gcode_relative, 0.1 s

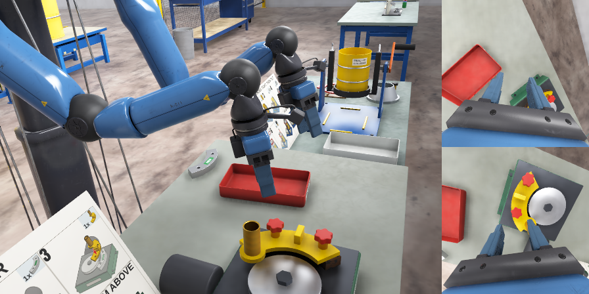R 588 125 225, 16 10 -98, 73 -68 4, 50. L 546 366 243, 31 10 -95, 86 -45 23, 50. Base. Camera 993 -409 657, -62 64 -46, 74 67 -7

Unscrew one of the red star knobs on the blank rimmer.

M100 (base) 1.6 -1.8 0.0
